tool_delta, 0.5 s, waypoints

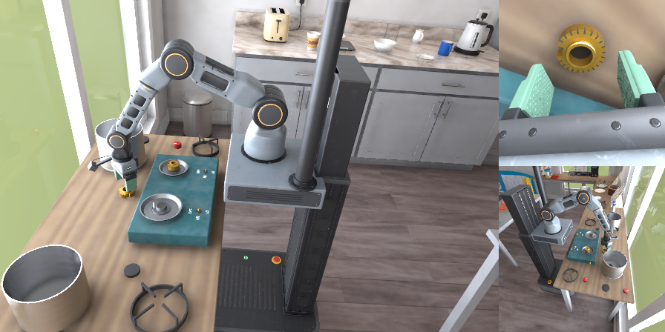R -383 836 1061, 0 100 0, -66 0 75, 72. Base. Camera 892, 4 57 82, 100 -8 0

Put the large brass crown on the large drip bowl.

R502499539500500499500
